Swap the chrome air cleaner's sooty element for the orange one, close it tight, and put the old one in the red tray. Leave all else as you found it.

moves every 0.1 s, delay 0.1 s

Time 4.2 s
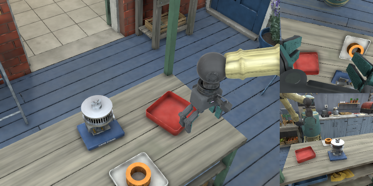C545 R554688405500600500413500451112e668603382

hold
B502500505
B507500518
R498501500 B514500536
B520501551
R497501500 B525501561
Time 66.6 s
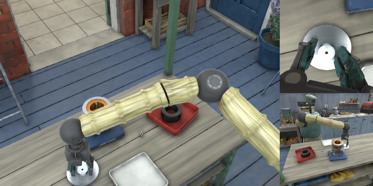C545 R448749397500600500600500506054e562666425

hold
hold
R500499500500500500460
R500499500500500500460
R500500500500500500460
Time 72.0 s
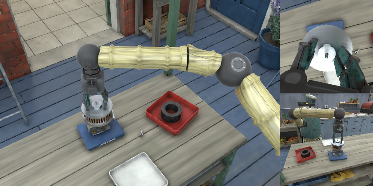C545 R461708446500600499600500506054e580656435

R514467498e513485500
R528472496500500500497e528482508
R540483496e541484515
R547495495500500500500e548488520
R550501495e551492520
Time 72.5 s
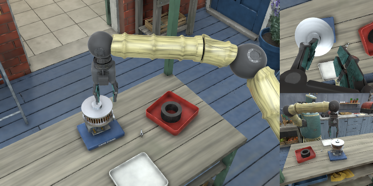C545 R477697444499600500600501506051e597648440

R550504495e550495519
R546514495e545501518
R539526495e538507517
R528539497e526513515
R519547498e516516514
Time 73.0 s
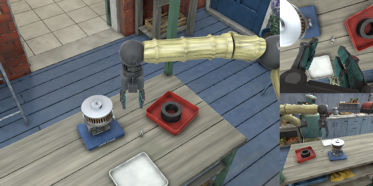C545 R499707441499600500600501506051e619650449

R513550498e510517512
R511549498e507518511
R510549499e505520511
R508548499e503519510
R505541499e500515507
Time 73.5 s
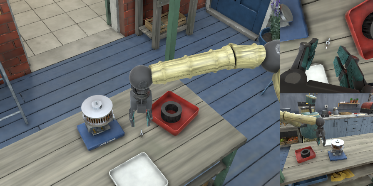C545 R505732441500600500600500506051e623658454

R502531500e498512505
R500516499
hold
R500499500
hold
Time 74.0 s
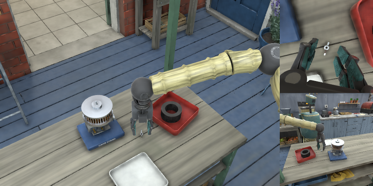C545 R506743440500600500600500506051e623663456

hold
hold
R500506500500500500475
R500513500
R500516500500499500500
R500514500
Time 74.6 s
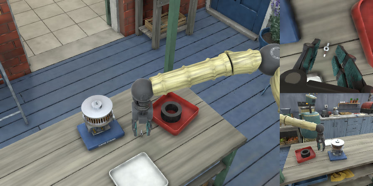C545 R506747441500600500600500506025e622664457

R500510499
R500505499
R500502499
R500500499500500500474
hold
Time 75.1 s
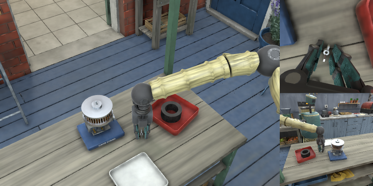C545 R506750441500600499600500507026e622665457

hold
hold
hold
hold
R500484500e502496499
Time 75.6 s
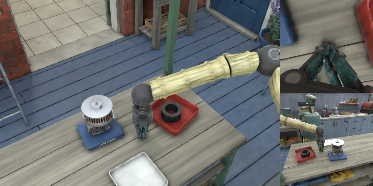C545 R506750441500600499600500507006e622665457

R499467500e503490496
R496454500e501484493
R492449500e497481491
R487448500e491480489
R482449501e486481487
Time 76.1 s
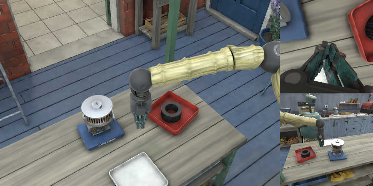C545 R503730441499600499600501507006e623659455

R479450502e482483486
R477450502e479483485
R474454502e475485484
R468458502e469488482
R460469503e460493480
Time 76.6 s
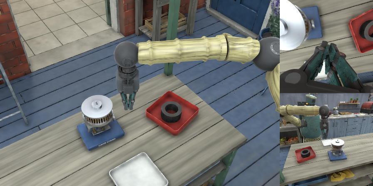C545 R491703442500600499600500507006e612650447

R452481504e451499478
R448493505e446506477
R448500505e446511477
R460509504
R475515502
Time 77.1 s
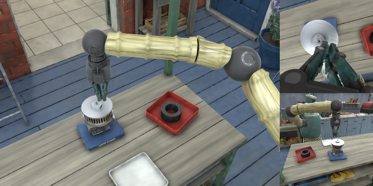C545 R463696445500600499600500507006e582652433

R490512502
hold
R500500500
hold
R500501500
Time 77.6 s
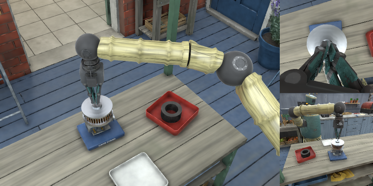C545 R461699446500600500600500507006e580653433

R500502500
R499503500
R499506500
R500509500
R500510500
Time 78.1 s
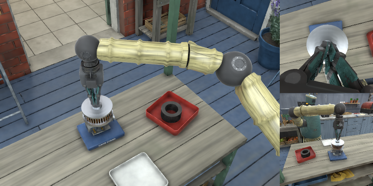C545 R460701446499600500600501507006e580654433

R500513500
hold
R499512500
hold
hold
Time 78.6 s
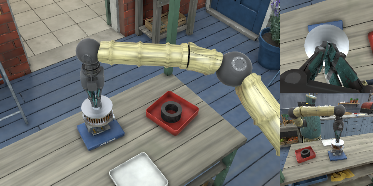C545 R461704446500600500600500507006e580655434

R499502500500500500540
R499502500500500500540
R499502500500500500540
R500501500500500500528
hold
